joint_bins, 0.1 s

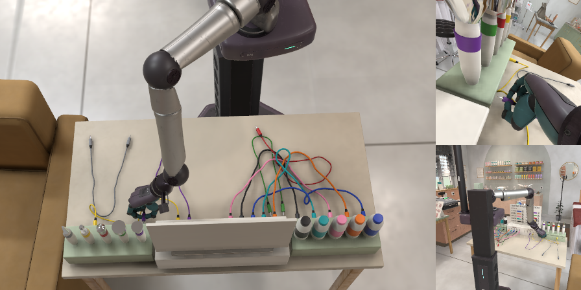R joints 57 89 20 75 55 -41 -13, 447 -441 829, 28 -8 -96, -26 -97 0, 1, tips 17 34 107, 19 55 109, 7 45 64, -10 43 57, -22 42 51. Torso joints 918. Base. Camera 1097 -319 2581, -44 8 -90, 22 98 -1

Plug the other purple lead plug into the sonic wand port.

128 128 128 127 129 128 127 0 128 128 128 128 128 128 128 128 128 128 128 128 128 128 128 128 128 128 128
